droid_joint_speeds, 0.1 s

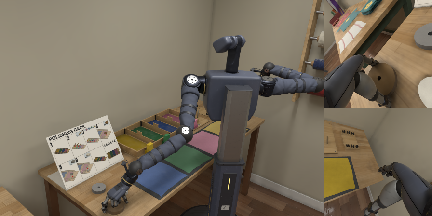R joints 100 88 -88 137 -109 74 -129, 420 -321 358, 0 0 -100, 100 0 0, 96, tips 15 -12 123, 21 106 124, 4 106 125, -13 107 122, -28 104 102. L joints -55 7 91 49 61 -35 -3, -386 634 14, 0 0 -100, 46 -89 0, 96, tips 15 12 123, 23 -102 126, 6 -107 125, -10 -40 66, -22 -40 59. Torso joints 802. Base. Camera -1539 505 1009, 92 -7 -38, -6 -100 4

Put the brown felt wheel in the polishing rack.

[0.00, 0.00, 0.00, 0.00, 0.00, 0.00, 0.00, 0.00, 0.000, 0.000, 0.000, 0.000, 0.000, 0.000, 0.000, 0.000, 0.000, 0.000, 0.000, 0.000, 0.000, 0.000, 0.000, 0.00, 0.00, 0.00, 0.00, 0.00, 0.00, 0.00, 0.00, 0.000, 0.000, 0.000, 0.000, 0.000, 0.000, 0.000, 0.000, 0.000, 0.000, 0.000, 0.000, 0.000, 0.000, 0.000, 0.000, 0.000, 0.000, 0.00]
